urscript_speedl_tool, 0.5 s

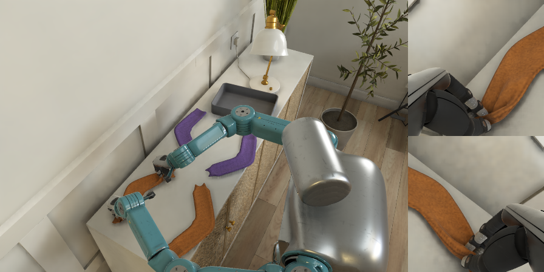R -170 1047 789, -2 100 1, -76 -3 65, 3, tips 15 37 125, 21 55 126, 4 55 126. L -309 1047 607, -2 100 1, 82 2 -58, 2, tips 15 -37 125, 21 -53 126, 4 -54 125. Base. Camera 1063, 0 72 70, 100 0 0

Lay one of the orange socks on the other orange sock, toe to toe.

speedl(in_tool([-0.004, -0.016, -0.042, 0.00, 0.00, -0.03]), a=5) # right
rq_move(255) # right
set_thumb([0.001, 0.018, -0.004]) # right
set_index([-0.001, -0.009, -0.003]) # right
set_middle([0.000, -0.012, 0.000]) # right
speedl(in_tool([0.003, 0.020, -0.041, 0.00, 0.00, 0.00]), a=5) # left
rq_move(255) # left
set_thumb([0.002, -0.031, -0.011]) # left
set_index([-0.001, 0.020, -0.009]) # left
set_middle([0.000, 0.012, -0.004]) # left
set_base([0.000, 0.000, 0.000])
